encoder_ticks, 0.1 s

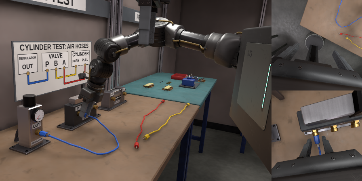R joints 104 33 -123 83 -58 -3 -25, 668 -337 71, 33 -8 -94, -24 -97 0, 34. L joints 144 6 -96 101 -78 52 -172, 386 31 397, 0 0 -100, 0 -100 0, 110. Torso joints 730. Camera 324 579 403, 14 -96 -23, -99 -16 6
3234,2422,654,2987,1389,2014,1758,34,3681,2122,954,3200,1163,2641,88,110,730

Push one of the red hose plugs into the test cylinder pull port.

3257,2436,661,3025,1366,2011,1780,34,3682,2122,956,3202,1163,2641,90,110,730
